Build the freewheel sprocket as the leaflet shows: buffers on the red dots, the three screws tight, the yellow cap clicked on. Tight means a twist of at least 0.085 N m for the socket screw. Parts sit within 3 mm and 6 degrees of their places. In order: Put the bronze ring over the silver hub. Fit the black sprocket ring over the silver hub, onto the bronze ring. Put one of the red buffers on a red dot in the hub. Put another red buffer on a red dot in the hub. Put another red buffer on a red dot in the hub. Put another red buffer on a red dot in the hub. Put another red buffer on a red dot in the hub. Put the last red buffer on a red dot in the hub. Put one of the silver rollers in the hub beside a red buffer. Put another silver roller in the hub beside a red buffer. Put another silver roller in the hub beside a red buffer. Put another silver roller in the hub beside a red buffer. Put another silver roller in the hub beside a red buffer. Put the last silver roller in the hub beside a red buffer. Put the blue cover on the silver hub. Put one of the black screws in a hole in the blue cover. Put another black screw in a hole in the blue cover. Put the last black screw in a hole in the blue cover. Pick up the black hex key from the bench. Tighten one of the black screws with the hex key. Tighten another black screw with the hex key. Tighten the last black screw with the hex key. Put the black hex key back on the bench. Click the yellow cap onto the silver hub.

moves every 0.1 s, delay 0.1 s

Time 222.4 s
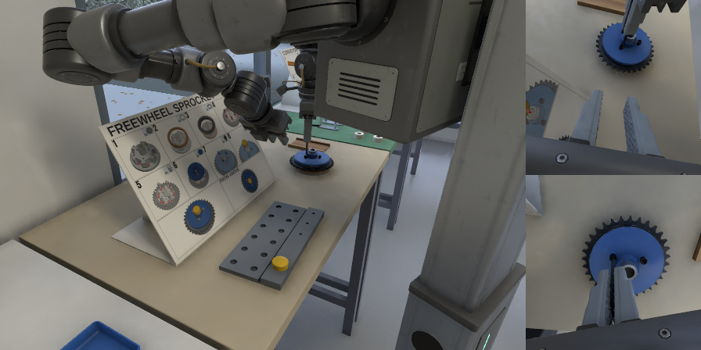C527 R533595495499600500518500598004e571500534 L512583464536571561586500449024e427518399

R500500501500433500500
R500500500500433500500e496491498
R500500500500433500500
R499499500500433500500
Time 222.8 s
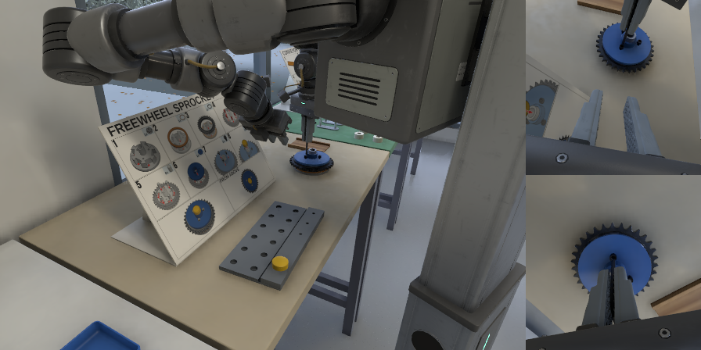C527 R533595495500600499428500570004e570497533 L512583464536571561586500449024e427518399

R499500500500432500500e495491497
R499500501500433500500
R500500501500433500500
R500499500500433500500e494489496
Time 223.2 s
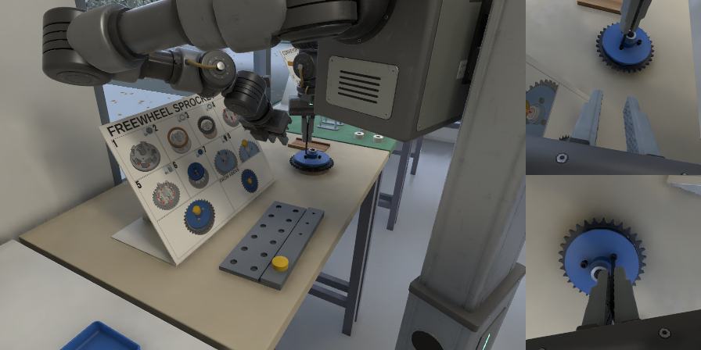C527 R533595495501600500401501489004e568493532 L511583464536571561586500449024e427518399

R500499499500432500500
R499500499500433500500
R499500499500433500500
R500500500500433500500e495490495
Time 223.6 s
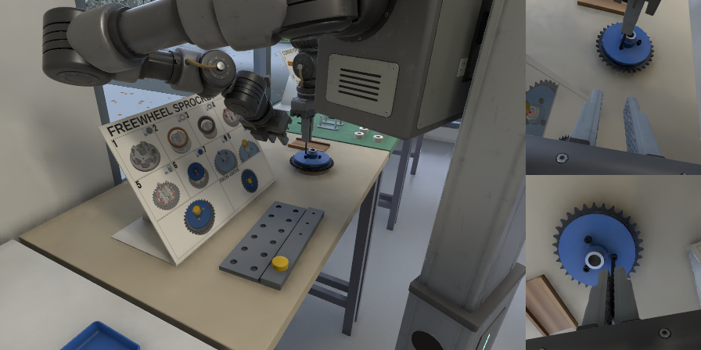C527 R533595495501600500446501416004e566489531 L512583464536571561586500449024e427518398

R500500500499433500500
R501500499499433500500
R500499499499434500500e501500501
R501499499500432500500
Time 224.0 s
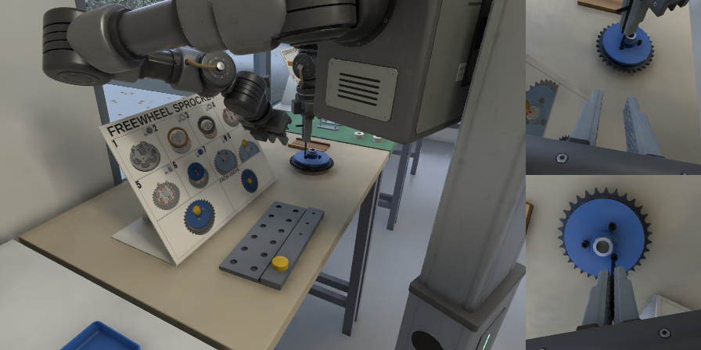C527 R532595495501600500530500404004e565486529 L511583464536571561586500449024e427518399

R500500500500432500500
R501500500500433500500e501501501
R501500499500433500500
R501500499500437500500
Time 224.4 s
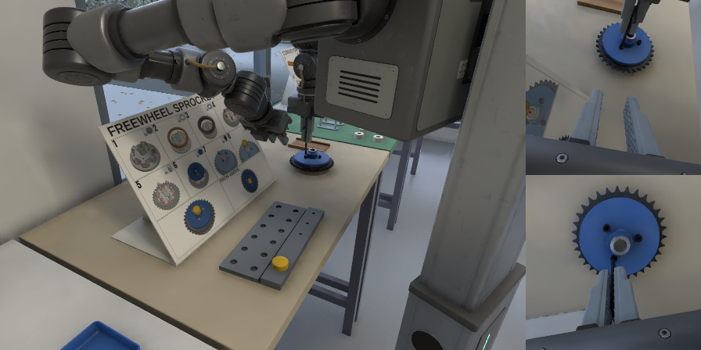C527 R533595495500600501593500463004e564486529 L512583464536571561586500449024e427518398

R501500500500457500500
hold
R499499500500496500500
R500500500
